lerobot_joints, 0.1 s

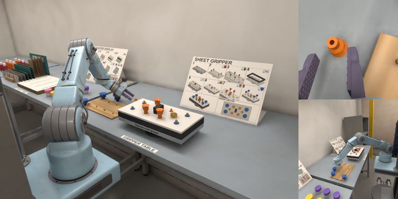R joints -45 59 -8 78 -74 80 -71, 604 268 899, 40 -70 -58, -87 -49 0, 43. Torso joints 529. Base. Camera -243 -644 1370, 69 62 -37, 66 -75 -4
{"j1.pos": -45.2, "j2.pos": 58.8, "j3.pos": -7.8, "j4.pos": 78.0, "j5.pos": -74.1, "j6.pos": 80.1, "j7.pos": -70.7, "grip.pos": 59, "t1.pos": 529.5, "forward.pos": 0.0, "left.pos": 0.0, "turn_left.pos": 0.0}

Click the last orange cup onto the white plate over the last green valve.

{"j1.pos": -45.5, "j2.pos": 60.2, "j3.pos": -8.6, "j4.pos": 77.6, "j5.pos": -74.8, "j6.pos": 80.1, "j7.pos": -69.9, "grip.pos": 59, "t1.pos": 529.3, "forward.pos": 0.0, "left.pos": 0.0, "turn_left.pos": 0.0}
